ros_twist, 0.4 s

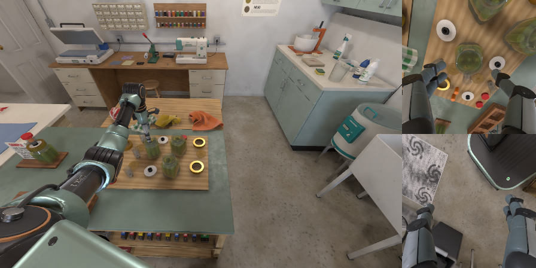R 51 -300 640, -18 -4 -98, 61 78 -15, 126, tips 0 -75 146, 12 74 147, -12 74 147. L 575 501 1032, -1 0 -100, -72 -69 0, 84, tips 0 51 146, 12 -50 147, -12 -50 147. Base. Camera 129 31 1587, 67 26 -69, 37 -93 0

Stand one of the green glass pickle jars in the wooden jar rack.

right_twist: {linear: {x: 0.000, y: 0.000, z: 0.000}, angular: {x: 0.00, y: 0.00, z: 0.00}}
right_gripper: {position: 0.126}
right_thumb: {thumb_x: 0.000, thumb_y: 0.000, thumb_z: 0.000}
right_index: {index_x: 0.000, index_y: 0.000, index_z: 0.000}
right_middle: {middle_x: 0.000, middle_y: 0.000, middle_z: 0.000}
left_twist: {linear: {x: 0.003, y: -0.001, z: -0.038}, angular: {x: 0.00, y: 0.00, z: 0.00}}
left_gripper: {position: 0.084}
left_thumb: {thumb_x: 0.000, thumb_y: 0.000, thumb_z: 0.000}
left_index: {index_x: 0.000, index_y: 0.000, index_z: 0.000}
left_middle: {middle_x: 0.000, middle_y: 0.000, middle_z: 0.000}
cmd_vel: {linear: {x: 0.000, y: 0.000}, angular: {z: 0.000}}
